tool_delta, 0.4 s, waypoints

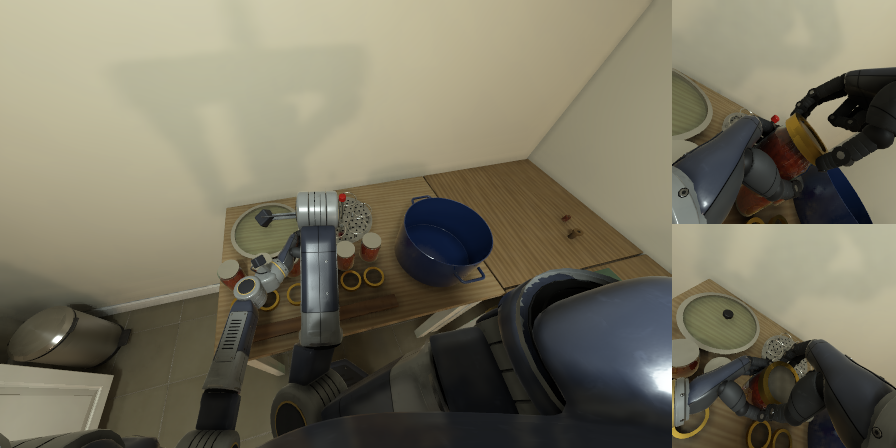R -58 493 361, 0 100 0, -11 0 99, 63, tips 15 9 125, 24 86 125, 6 87 126, -10 43 56, -22 42 51. L -39 555 368, 97 7 23, 23 0 -97, 69, tips 15 -9 125, 21 -104 125, 4 -81 126, -12 -82 122, -28 -88 109. Base. Camera 743, 0 79 61, 100 0 0

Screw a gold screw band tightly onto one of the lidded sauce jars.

R500501499500500549485t502535494i498483498m500482496r500499500l500500500 L500500500500500500498t500500500i500501501m499503500r500497500l500500500 B500500500
